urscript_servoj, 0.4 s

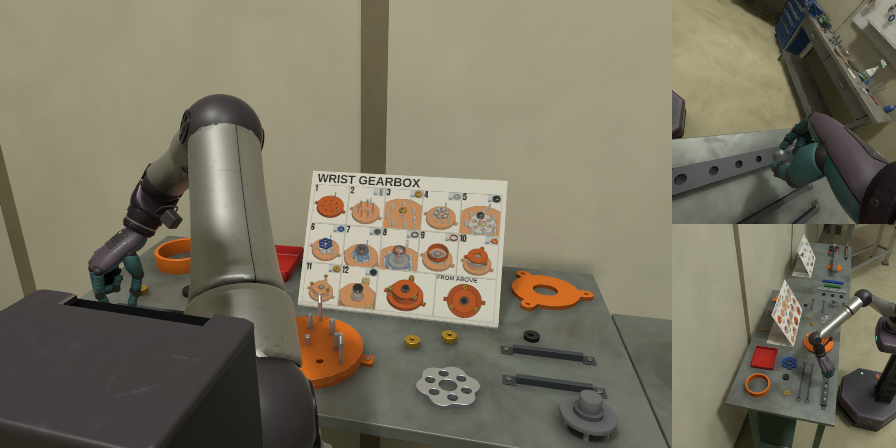R joints -29 59 22 58 19 74 -107, 440 445 108, 0 0 -100, -79 62 0, 10, tips 15 29 124, 15 65 125, 6 43 74, -10 40 66, -22 40 60. Torso joints 717. Base. Camera -259 -172 586, 89 26 -36, 28 -96 -1
servoj([-0.5000, 1.0242, 0.3793, 1.0047, 0.3246, 1.2848, -1.8659])
rq_move(227)
set_thumb([0.015, 0.029, 0.124])
set_index([0.015, 0.065, 0.125])
set_middle([0.006, 0.043, 0.074])
set_ring([-0.010, 0.040, 0.066])
set_little([-0.022, 0.040, 0.060])
set_torso([0.717])
set_base([0.000, 0.000, 0.0000])

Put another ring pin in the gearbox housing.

servoj([-0.5798, 1.1318, 0.3822, 0.8924, 0.3113, 1.2518, -1.8266])
rq_move(226)
set_thumb([0.015, 0.028, 0.124])
